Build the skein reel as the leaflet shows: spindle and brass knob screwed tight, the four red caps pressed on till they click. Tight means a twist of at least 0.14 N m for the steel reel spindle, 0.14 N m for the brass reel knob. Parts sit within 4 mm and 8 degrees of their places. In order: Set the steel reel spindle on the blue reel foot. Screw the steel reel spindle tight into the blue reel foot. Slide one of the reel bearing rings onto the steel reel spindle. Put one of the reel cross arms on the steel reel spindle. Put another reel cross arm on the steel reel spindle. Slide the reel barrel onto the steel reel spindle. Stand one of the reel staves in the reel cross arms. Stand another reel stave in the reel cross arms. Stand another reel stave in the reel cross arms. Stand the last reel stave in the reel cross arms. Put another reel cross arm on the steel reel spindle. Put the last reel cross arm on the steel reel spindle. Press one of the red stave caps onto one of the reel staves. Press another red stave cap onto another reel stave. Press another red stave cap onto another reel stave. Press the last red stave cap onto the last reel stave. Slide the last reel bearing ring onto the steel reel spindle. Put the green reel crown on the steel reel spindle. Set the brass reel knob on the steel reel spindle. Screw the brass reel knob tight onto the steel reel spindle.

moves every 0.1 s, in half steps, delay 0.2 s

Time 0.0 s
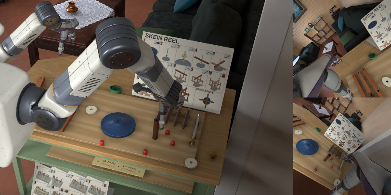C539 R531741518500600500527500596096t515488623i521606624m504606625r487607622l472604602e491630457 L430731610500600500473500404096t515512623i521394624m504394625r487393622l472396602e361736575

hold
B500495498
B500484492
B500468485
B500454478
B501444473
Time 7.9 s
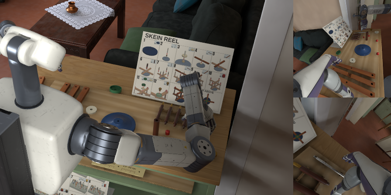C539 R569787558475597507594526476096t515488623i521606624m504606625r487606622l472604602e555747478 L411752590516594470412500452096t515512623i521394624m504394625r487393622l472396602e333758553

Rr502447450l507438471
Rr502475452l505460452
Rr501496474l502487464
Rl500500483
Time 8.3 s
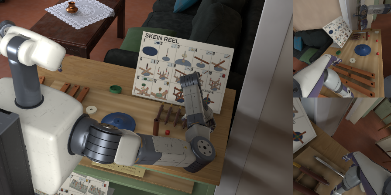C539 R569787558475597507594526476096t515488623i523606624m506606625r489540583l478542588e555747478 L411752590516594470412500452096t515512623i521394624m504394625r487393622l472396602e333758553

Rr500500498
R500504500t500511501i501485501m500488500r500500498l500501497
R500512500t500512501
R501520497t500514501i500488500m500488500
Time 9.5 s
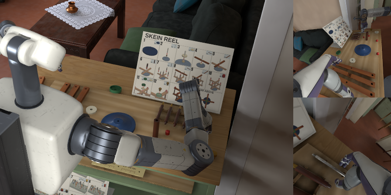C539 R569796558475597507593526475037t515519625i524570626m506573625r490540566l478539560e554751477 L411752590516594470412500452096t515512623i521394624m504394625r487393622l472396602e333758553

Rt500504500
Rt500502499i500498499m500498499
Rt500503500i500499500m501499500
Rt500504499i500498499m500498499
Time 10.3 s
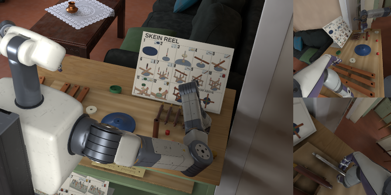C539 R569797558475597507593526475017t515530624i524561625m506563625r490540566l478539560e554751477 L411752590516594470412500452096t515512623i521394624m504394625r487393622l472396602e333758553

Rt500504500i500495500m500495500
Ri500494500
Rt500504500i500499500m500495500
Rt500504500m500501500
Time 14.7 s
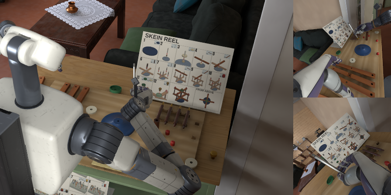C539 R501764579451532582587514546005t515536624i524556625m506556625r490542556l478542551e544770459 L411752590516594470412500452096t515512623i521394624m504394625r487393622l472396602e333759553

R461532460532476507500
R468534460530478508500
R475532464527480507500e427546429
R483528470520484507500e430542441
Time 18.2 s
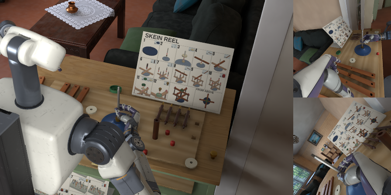C539 R488777566430501572572505570005t515536624i524556625m506557625r490543556l478542551e526783436 L411752590516594470412500452067t515510624i515398625m506457575r490460567l478462560e333759553

R519496480t500496500i500504500m500504500 L570516478494476501500t500488500i500513500
R529492470498500497500t500489500i500512500m500512499r500499502l500499501 L587522471494468501500t500487500i500513500
R535488464493498488500t500491501i500512500m500511500r500500504l501497503 L596528466496464500500t500488500i500512500e559532510
R538484462488498479500i500508500r500499504l500499504 L600532466496462500500t500488500i500510500e568538507
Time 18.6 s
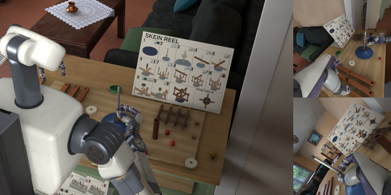C539 R491777562430502572572505570016t515530624i524561626m506562625r490543556l478541551e528780432 L424755586519593469420497440041t515492624i515416625m506457575r490460566l478461560e339762556

R540482461484496472500r500498506l501499503 L601536468498462501500t500491500i500505500e576538508
R543478457479494468500r500498505l500501504 L599536467498464501500t500498500i500504500e581534505
R544474456478492466500m501500500r500499504l501499504 L595536464500464500500t500498500
R545472458476490465500l501499504 L594534467502464499500i500504500m500500499
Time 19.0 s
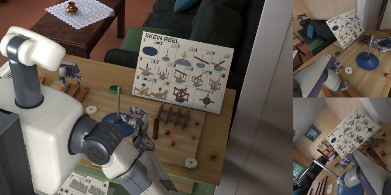C539 R499774554431521569570500571030t514524625i524569626m506570625r490540563l478540556e545763428 L444762579526593473438495422025t515481624i515425625m506457575r490460566l478461560e353769557

R544472461477490467500r500500502 L592536468503464501500t501491498i501509498m500500497r500499498l501500498
R548468463477488467500r500500501l500500501 L593540470503464501500t500499500i500499500m500499500r500500501l501500500
R548466463478488469500 L595544469504464500500m500500501r500500501
R549464465477486472500 L587544471505466497500i499495501l500500501
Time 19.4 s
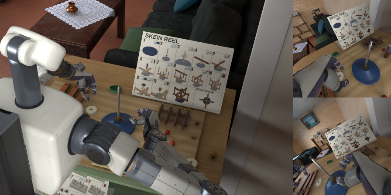C539 R508769546434547559565496576030t514524625i524569626m507569625r490540566l479539559e560732427 L463769573532593481459495409017t516476624i516432624m506457573r490460565l479461559e372775555

R547462469478486473500 L577544474505468497500
R544460473479484475500 L566540479505472497500e556508484
R539460476480482477500 L548534484503480498500e533494502
R538462478480482477500 L530526492e517494506
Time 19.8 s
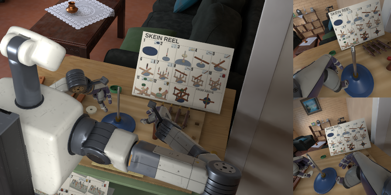C539 R518763539440567544557496582030t514524625i524569626m507569625r490540566l478539559e561711423 L479778568536593491480499402023t515480625i515427625m506457574r490460566l479461560e387780550

R539462480480480477500 L514516497502496499500e508500498
R540458482481476479500 L505506497e503502498
R543454482481472479500
R541454483482468480500
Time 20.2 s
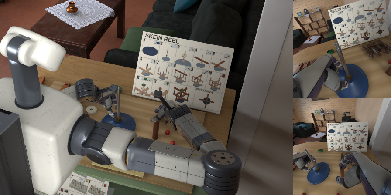C539 R526755534448581527545500589030t514524625i524569626m507569625r490540566l478539559e559698421 L483782567537593494485500401023t515480625i515427625m506457574r490460566l479461560e389779550

R543454487485466481500
R541458491488462484500
R543466494492462486500
R543474494494460490500e520638544
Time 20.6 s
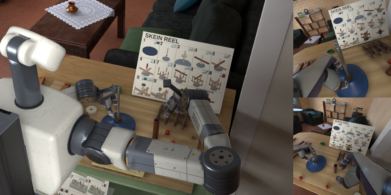C539 R535747531455589507524505597030t514524625i524569626m507569625r490540566l478539559e560702421 L483782567537593494485500401023t515480625i515427625m506457574r490460566l479461560e389779551

R545488495497460490500
R546500497501460490500
R550520495504462491500
R555536492508462493500
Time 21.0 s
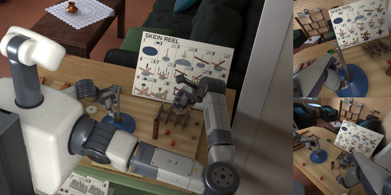C539 R544743529461592494498506600030t514524625i524569626m507569625r490540566l478539559e563724430 L483782567537593494485500401023t515480625i515427625m506457574r490460566l479461560e389779550

R553544488509470495500 L500500500
R544540489507478496500
R526524492505488497500
R510512497
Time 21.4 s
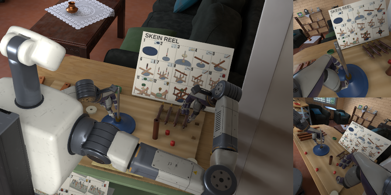C539 R554751527466594491477501597030t514524625i524569626m507569625r490540566l478539559e562729432 L483782567537593494485500401023t515480625i515427625m506457574r490460566l479461560e389779550

hold
hold
hold
L504512500
L508524498498500501500
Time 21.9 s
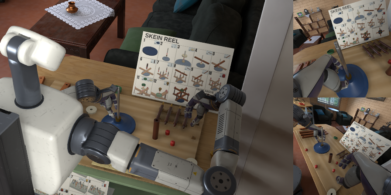C539 R556752527467594492475500597030t514524625i524569626m507569625r490540566l478539559e562729432 L483782567537593494485500401023t515480625i515427625m506457574r490460566l479461560e389779550

L510530497
L511530496
L510528497
L508522498t500494500i500505500
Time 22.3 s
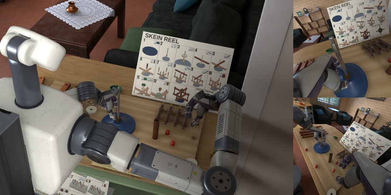C539 R556752527467594492475500597030t514524625i524569626m507569625r490540566l478539559e562729432 L485786567537593494485499401023t515480625i515427625m506457574r490460566l479461560e389780549

L504512500
L503506501t500494500i500505500
Lt500495500i500505500
Lt500495500i500505500
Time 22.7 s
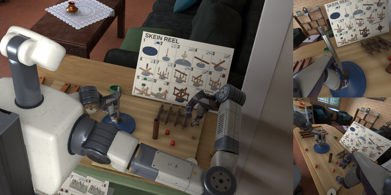C539 R556752527467594492475500597030t514524625i524569626m507569625r490540566l478539559e562729432 L486790566537593494485499401016t515475625i515431625m506457574r490460566l479461560e389781548

Lt500495500i500505500
Lt499500500i500505500
Lt500497499i500504499
L498500501500512500500t501491497i501509497m500500498r500500498l500500498
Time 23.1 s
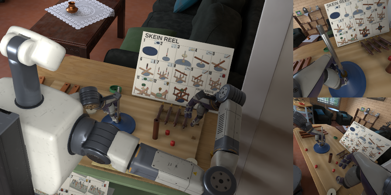C539 R556752527467594492475500597030t514524625i524569626m507569625r490540566l478539559e562729432 L486790566537593494485499401010t515471625i515435626m506457574r490460566l479461560e389781547

L499502503500532500500t501485496i502513496m500500497r500500497l501500497
L500502504500562500500t501486496i502514496m500500497r500500497
L501502506501592502500t500486496i502514496m500500497r500500497l501499497e437454563
L503502505498612501500m500500497r500500497
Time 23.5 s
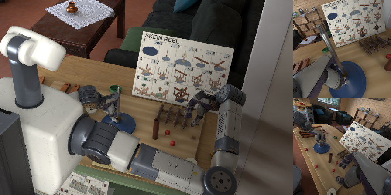C539 R556752527467594492475500597030t514524625i524569626m507569625r490540566l478539559e562729432 L486790566535593489471499404008t516469624i515436625m507457572r490460564l479461558e384779551

L505502504498616501500m500500497r500500497l500500498
L505502504497614499500m500500497r500500497l500500498
L506502503499612498500
L506502503499612498500m500500497r500499497l500499498
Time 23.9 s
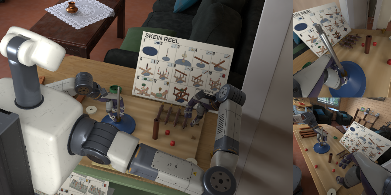C539 R555752527467594492475500597030t514524625i524569626m507569625r490540566l478539559e562730432 L486790567518593469415499448008t516469624i515436626m507457569r490460560l479460555e377766565

L507502501497614499500
L508502498498616501500i503515495m500500497l500499498
L507502496500620500500
L506500494500612500500m500499498r500499499l500499499
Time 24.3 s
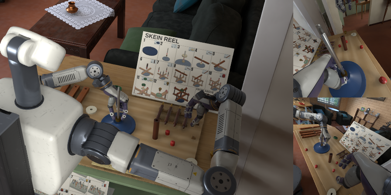C539 R555752527467594492475500597030t514524625i524569626m507569625r490540566l478539559e562730432 L487790567491593464402499522008t516469624i515436626m507456565r490459557l478459552e394756570

L503500494500594500500
L501500495500564500500t500492498i501510497e582446486
L498500497t500498500i500502500m500501501r500501500
L497500499500500500500t501501500i500498500l500501500e494484510
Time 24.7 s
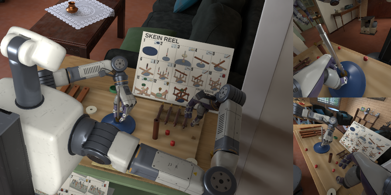C539 R556752527467594491475500597030t514524625i524569626m507569625r490540566l478539559e562729432 L487790567470593478440500580008t515469624i516436625m507456563r490458556l478458551e417745567

L497502502500472500500t501503500i501496500e459504521
R500498500 L498502504500450500500t501506500i500493500m500500501r500500501l500501501
L496502505500424500500t501508500i500493500m500500505r500501502l501501504
L493500504500404500500t500506500i499496500m500500506r500500505l501501503
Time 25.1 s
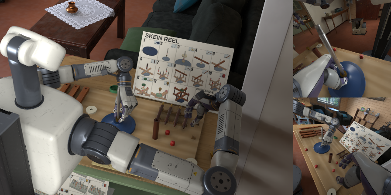C539 R556752527467594492475500597030t514524625i524569626m507569625r490540566l478539559e562729432 L487790567471593477437499578012t515472624i516433625m507457564r490459557l478459551e411744570

L493498504500394500500m500500506r500500504l501501506e365536517
L492498502499394498500m499500505r500500503e374524509
L493500499501400497500r500500502
L495498499501404497500m500500502r500500502l500500502
